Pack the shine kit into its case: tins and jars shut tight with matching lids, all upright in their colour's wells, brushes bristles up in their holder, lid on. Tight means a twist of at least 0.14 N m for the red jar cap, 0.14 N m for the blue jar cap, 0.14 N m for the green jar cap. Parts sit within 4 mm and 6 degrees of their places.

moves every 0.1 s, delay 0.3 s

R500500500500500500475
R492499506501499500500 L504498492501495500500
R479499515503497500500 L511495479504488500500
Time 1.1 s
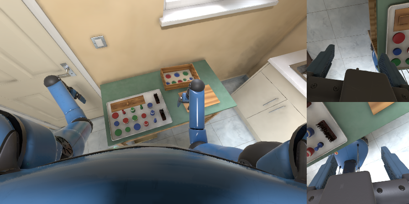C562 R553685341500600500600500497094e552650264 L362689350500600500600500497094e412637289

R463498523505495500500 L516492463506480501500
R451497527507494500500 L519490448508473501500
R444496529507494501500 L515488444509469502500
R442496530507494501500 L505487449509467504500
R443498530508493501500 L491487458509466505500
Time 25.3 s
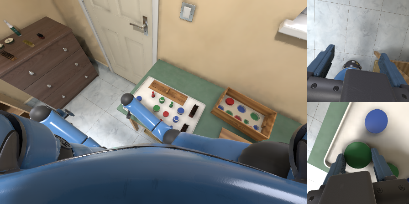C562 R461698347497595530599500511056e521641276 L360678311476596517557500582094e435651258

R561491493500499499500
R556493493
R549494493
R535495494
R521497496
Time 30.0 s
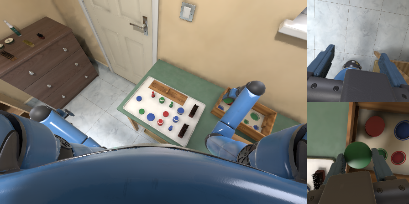C562 R627673346510596528593501463056e573645273 L360678311476596517557500582094e435651258

R556500479500507500500
R555500476500507499500
R551499477500507499500
R545498480499506499500
R532498486499504499500
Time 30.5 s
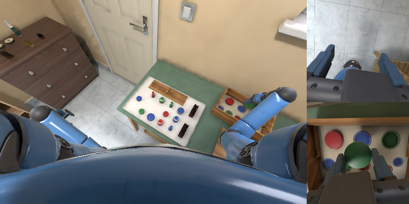C562 R658673336513596526587501451056e588639275 L360678311476596517557500582094e435651258

R518499492500502500500
R507499496
hold
R500500500
hold
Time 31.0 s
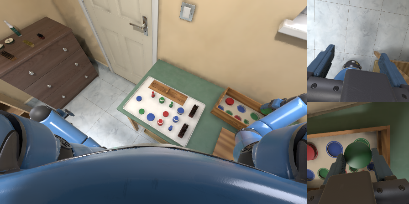C562 R679673326516596524583501444056e600632275 L360678311476596517557500582094e435651258

hold
R499511500
R499523499
R499530499500500499500
R500532499
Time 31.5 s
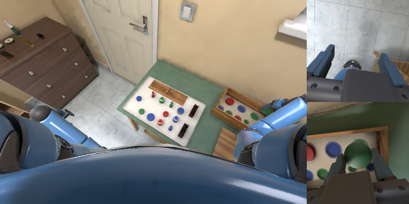C562 R679673326516596525583500444056e601632274 L360678311476596517557500582094e435651258

R500530499
R500525499
R499517500
R499510500
R500505500
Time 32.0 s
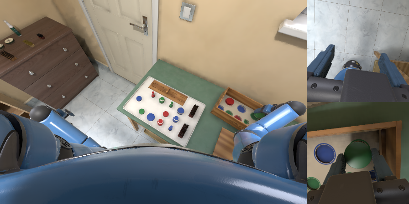C562 R679690326517596524583500444056e599634273 L360678311476596517557500582094e435651258

R500501499
hold
hold
R500502500
R500504500
R500504500
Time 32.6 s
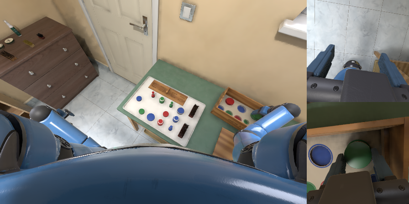C562 R679694325517595524583500444056e599634273 L360678311476596517557500582094e435651258

R501503500
hold
R500500500
hold
hold
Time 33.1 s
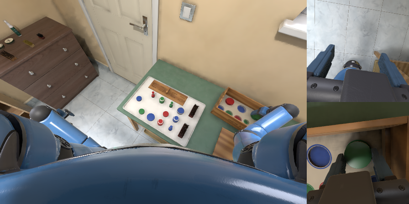C562 R679696326517596524583500444056e599634273 L360678311476596517557500582094e435651258

hold
R500502500500499500500
R500504500500499500514
R500503500500500500510
hold
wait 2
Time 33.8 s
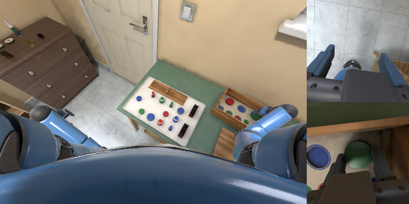C562 R679697326517596525583500444056e599634273 L360678311476596517557500582094e435651258

hold
R500497499
R500484499
R498469500
R491459503
R482458508499500501503
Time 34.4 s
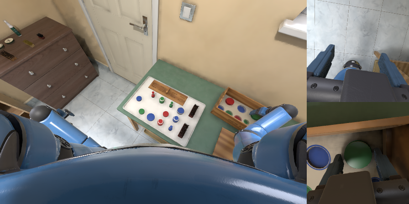C562 R679697326517596524583500444066e599634273 L360678311476596517557500582094e435651258

R466471515
R451487521498500502500
R442497522497500502500
R440499522498500502500
R440501519498500502500
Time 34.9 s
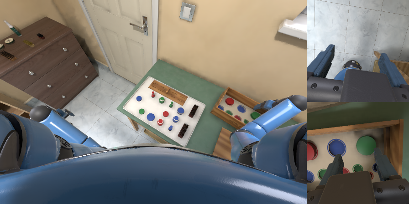C562 R671678329516596524583500444067e594637274 L360678311476596517557500582094e435651258

R441501517498499502500
R440501514498499502500
R438500512498500502500
R437500511498500503500
R438499509498500503500
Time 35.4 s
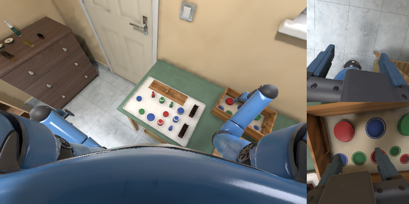C562 R639677340514597520583499444069e577644274 L360678311476596517557500582094e435651258

R438500508498500502500
R439502506497499502500
R438504504497499502500
R437505502498500502500
R437505498498500503500
